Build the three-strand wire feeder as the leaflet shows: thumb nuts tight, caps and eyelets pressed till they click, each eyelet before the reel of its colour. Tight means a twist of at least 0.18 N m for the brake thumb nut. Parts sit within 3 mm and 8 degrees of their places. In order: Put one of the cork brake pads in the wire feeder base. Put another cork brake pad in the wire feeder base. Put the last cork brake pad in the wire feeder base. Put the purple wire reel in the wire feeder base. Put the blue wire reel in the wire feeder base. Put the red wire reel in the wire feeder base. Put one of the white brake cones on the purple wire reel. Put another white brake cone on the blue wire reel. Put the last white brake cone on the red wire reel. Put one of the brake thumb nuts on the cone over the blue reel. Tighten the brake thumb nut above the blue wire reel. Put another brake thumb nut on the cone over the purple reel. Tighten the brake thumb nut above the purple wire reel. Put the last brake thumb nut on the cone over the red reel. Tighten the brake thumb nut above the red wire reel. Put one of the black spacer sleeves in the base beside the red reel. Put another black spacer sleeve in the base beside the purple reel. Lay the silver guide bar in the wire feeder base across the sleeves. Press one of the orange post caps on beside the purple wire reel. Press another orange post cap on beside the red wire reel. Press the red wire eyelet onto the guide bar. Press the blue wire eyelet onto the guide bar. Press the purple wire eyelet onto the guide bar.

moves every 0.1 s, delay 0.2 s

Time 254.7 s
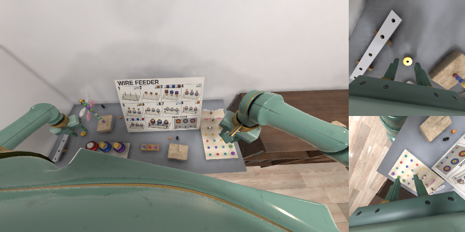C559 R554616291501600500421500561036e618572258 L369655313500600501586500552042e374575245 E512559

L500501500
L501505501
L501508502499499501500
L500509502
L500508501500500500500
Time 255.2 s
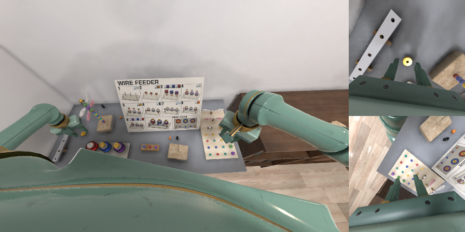C559 R554616291501600500421500561036e618572258 L369656313500600501586500552042e374576245 E512559

L500505500
L500502500
hold
hold
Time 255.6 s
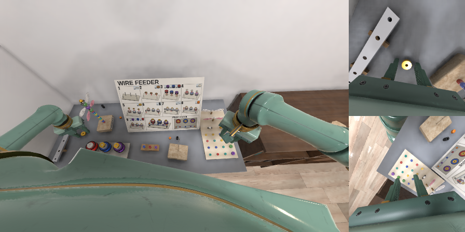C559 R554616291501600500421500561036e618572258 L369660314500600500585500552042e375578247 E512559

L500500499500500500460
L500500499500500500460
L500499500500500500475
L500499500
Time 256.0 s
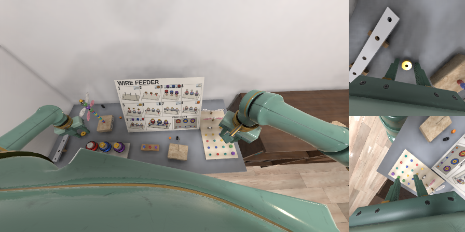C559 R554616291501600500421500561036e618572258 L369660314500600500585500552025e375578247 E512559

L500498500
L500491499
L500483498500499500500
L500475492500497500500
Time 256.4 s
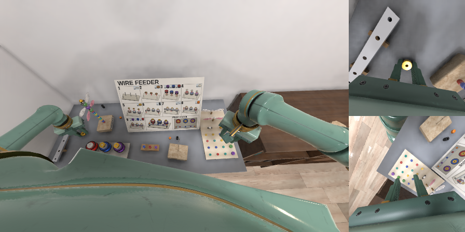C559 R554616291501600500421500561036e618572258 L369659314500600500585500552024e375578247 E512559

L500470484500496500500e491482480
L501475471500496500500e496487468
L502482461500497499500e501491460
L503487460499497499500e504493460
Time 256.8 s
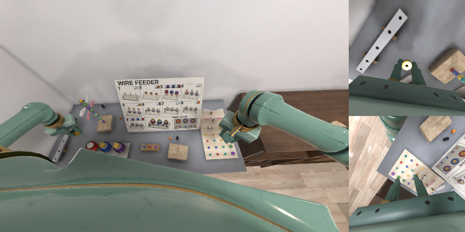C559 R554616291501600500421500561036e618572258 L369648309499600501583500556024e372571241 E512559

L504489465499497500500e509501464
L509488477499497500500e511507474
L516487489499496500500e506503486
L528489498499494500500
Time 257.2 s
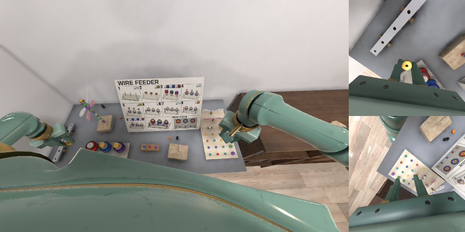C559 R554616291501600500421500561036e618572258 L370642293499600501580500560024e374569224 E512559

L538493503500491500500
L540499505500491499500
L535503505500493499500
L523506503500495499500
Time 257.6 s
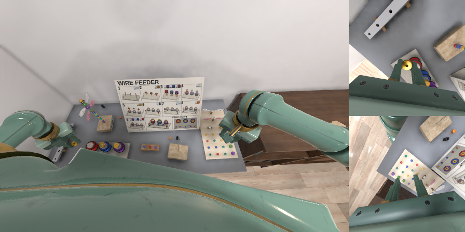C559 R554616291501600500421500561036e618572258 L383639293499600500574501568024e374569222 E512559

L513507501500497500500
L506504501
hold
hold
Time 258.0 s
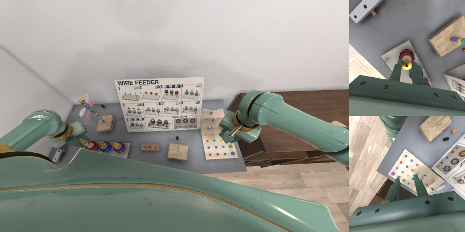C559 R554616291501600500421500561036e618572258 L392641294499600500569501572024e374570226 E512559

hold
L499500498
L499501498
L499502498
L499502499
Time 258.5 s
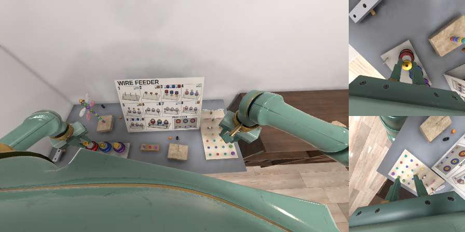C559 R554616291501600500421500561036e618572258 L392641294499600500569501572024e374571226 E512559

L499502499
L500502499
hold
hold
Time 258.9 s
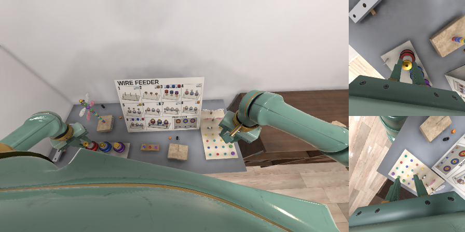C559 R554616291501600500421500561036e618572258 L392642293499600500569501572024e374571225 E512559

L500504500e503505499
L500507500
L500507500
L500504500
L500502500
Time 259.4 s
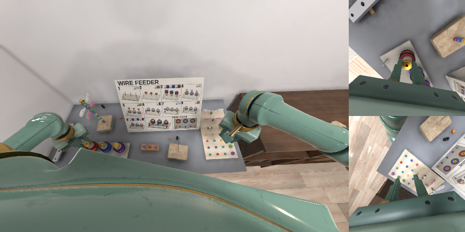C559 R554616291501600500421500561036e618572258 L392644293499600500569501572024e375573225 E512559

hold
hold
L500502500500517500500
L500502500500535500500
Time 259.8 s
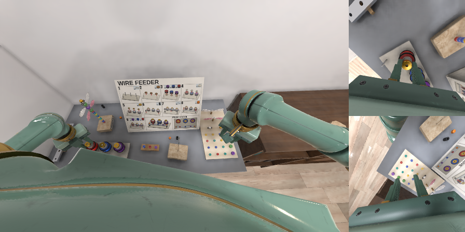C559 R554616291501600500421500561036e618572258 L392645294499600500569501572024e375573225 E512559

L500502500500541499500e497496502
L500502500500538499515
L500502500500524500512
L500502500500510500500
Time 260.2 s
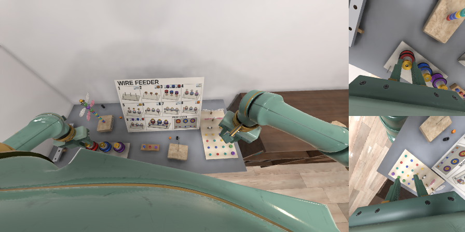C559 R554616291501600500421500561036e618572258 L392645294500600500595500533024e374571226 E512559

L500499500500502500500
L500499500500496500500
L500499500500478500500
L500500500500458500500e506509496
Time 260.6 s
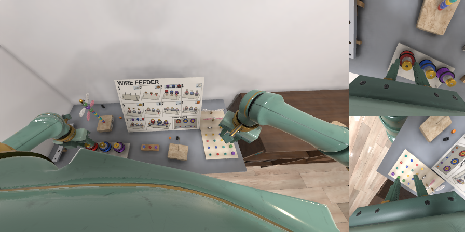C559 R554615291501600500421500561036e618572258 L392645294500600500598500519036e374570227 E512559

L500500499500449500500
L500499499500447500500
L500499500500447500500e505507497
L500500500500447500500
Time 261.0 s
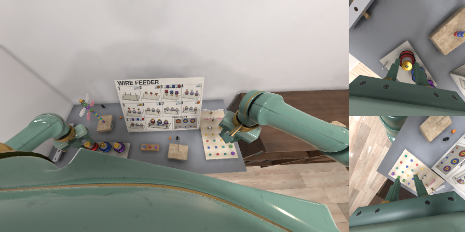C559 R554616291501600500421500561036e618572258 L392645293500600500569500572036e375573225 E512559

L500500500500447500500e506508497
L500500499500448500500
L500500499500448500500e507509497
L500500500500447500500
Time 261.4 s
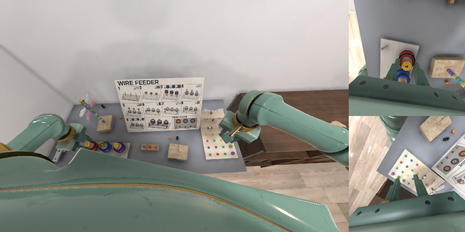C559 R554616291501600500421500561036e618572258 L392646293500600500496500600036e378576224 E512559

L500499500499447500500e506508499
L500500500499448500500
L500500500500448500500e507508499
L500500499500447500500
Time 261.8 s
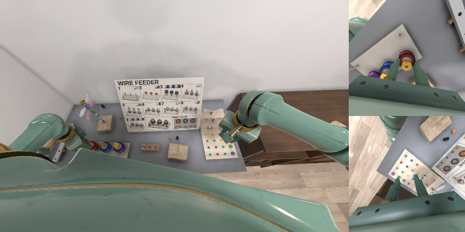C559 R554616291501600500421500561036e618572258 L392645293500600499426501567036e380580223 E512559

L501500500500447500500e507509498
L500500500500447500500
L500500500500447500500e507508498
L500499499500447500500
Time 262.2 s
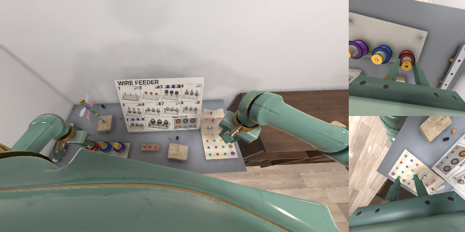C559 R554616291501600500421500561036e618572258 L393646293501600500400501494036e383583222 E512559

L500499500500447500500e508508499
L500499500500448500500
L501500500500448500500e508508500
L500500500500451500500
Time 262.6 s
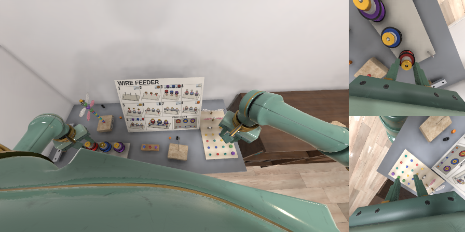C559 R554616291501600500421500561036e618572258 L393645293501600500435501424036e386587221 E512559

L500500500500469500500
hold
hold
L500499500500500500464
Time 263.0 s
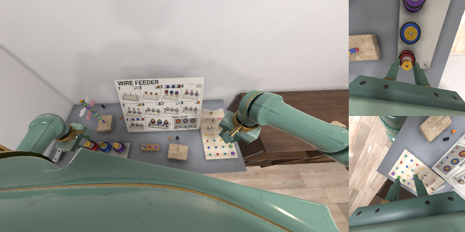C559 R554616291501600500421500561036e618572258 L393646294501600500486500401036e389589221 E512559

hold
hold
hold
L500500500500504500500
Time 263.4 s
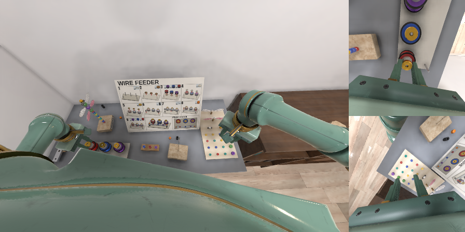C559 R554616291501600500421500561036e618572258 L393645294501600500487500401025e389589221 E512559

L500500500500523500500e498499500
L500500499500542500500
L500500499500551500500e494493500
L500500500500552500500
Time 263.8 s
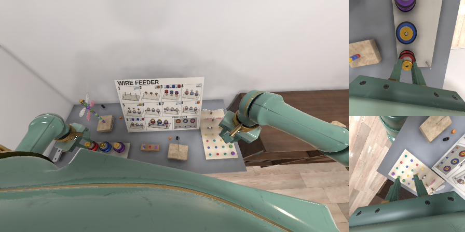C559 R554616291501600500421500561036e618572258 L393645293501600500464500407025e388589221 E512559

L500500500500553500500e493493502
L500500499500553500500
L500500499500553500500e493492501
L500500499500552500500
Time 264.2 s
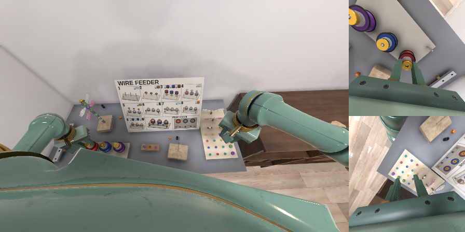C559 R554616291501600500421500561036e618572258 L393645293500600500408500460025e385585222 E512559

L500500499500553500500e494493502
L500500499500553500500
L500500500500553500500e494493503
L500500500500553500500
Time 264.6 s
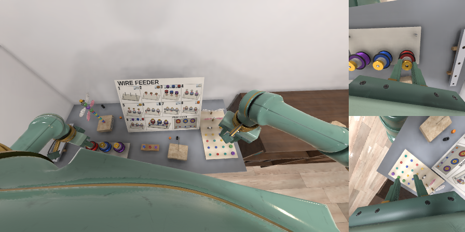C559 R554616291501600500421500561036e618572258 L393646293500600500407500538025e382582222 E512559

L499500500500553500500e494493503
L499500499500552500500
L499500500500552501500e494493503
L499500500500553501500
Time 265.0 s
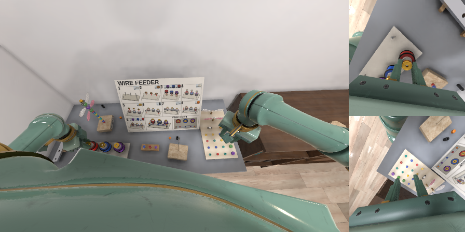C559 R554616291501600500421500561036e618572258 L392646293500600500463500593025e379579223 E512559

L499500500500553500500e495493503
L499500500500553500500
L499500500500552500500
L499499500500553500500e495493503
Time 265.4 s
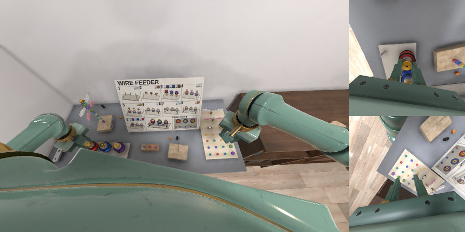C559 R554616291501600500421500561036e618572258 L392646293500600500540500591025e377575225 E512559

L499500500500553500500
L499500500500549500514
L499500500501531500511
hold
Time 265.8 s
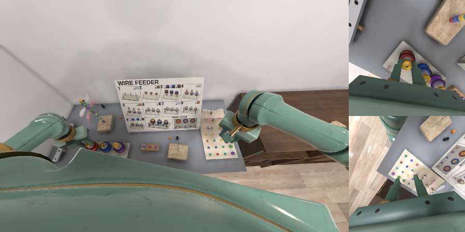C559 R554616291501600500421500561036e618572258 L392646294500600500593500536025e374572226 E512559

L501499500
L501499500500496500500
L500499500500478500500e503505499
L500500500500458500500
